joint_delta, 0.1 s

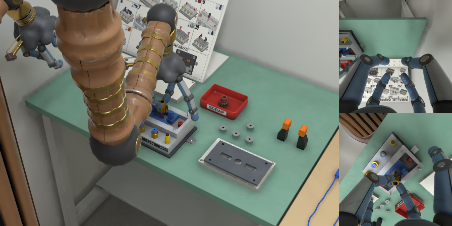R joints -34 7 6 97 -1 -104 23, 523 8 108, 0 0 -100, 99 10 0, 12, tips 0 -17 178, 116 0 177, 0 15 178, -116 0 177. L joints 9 -37 3 144 3 -79 -48, 380 304 221, 46 6 -88, -72 61 -33, 50, tips 0 35 179, 35 0 179, 0 -35 179, -34 0 179. Torso joints 645. Base. Camera -348 -800 1102, 56 50 -66, 67 -74 0

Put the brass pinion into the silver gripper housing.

R500500500496500504500488t500513493i500500500m500481489r500500500 L500500500500500500500499t500500499i500500500m500500500r500500500 B500500500
